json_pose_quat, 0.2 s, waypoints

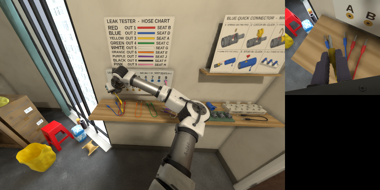R 830 161 1033, 55 39 -74, 58 -82 0, 13. Base. Camera 259 -5 1365, 84 -5 -54, -6 -100 0
{"arm": {"position": [0.830, 0.161, 1.033], "rotation": [0.110, -0.890, -0.281, -0.341], "gripper": 0.013}, "base": [0.000, 0.000, 0.000]}

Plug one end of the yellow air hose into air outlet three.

{"arm": {"position": [0.837, 0.154, 1.093], "rotation": [0.070, -0.914, -0.183, -0.356], "gripper": 0.000}}
